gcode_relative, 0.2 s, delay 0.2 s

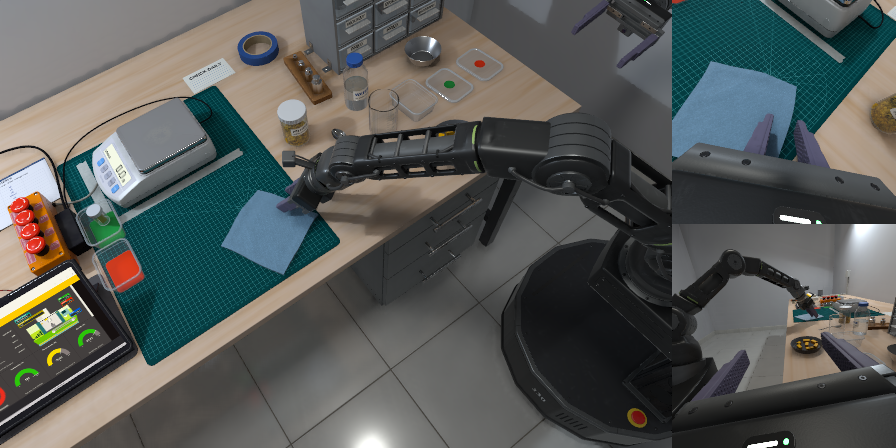R 467 -66 916, -6 99 -10, 99 7 13, 110. L 631 651 781, 51 33 -79, 54 -84 0, 34. Camera 84 824 1622, 44 -23 -87, -57 -82 -7

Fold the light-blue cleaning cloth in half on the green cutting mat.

T2 G91 G1 X0.0 Y0.1 Z0.0
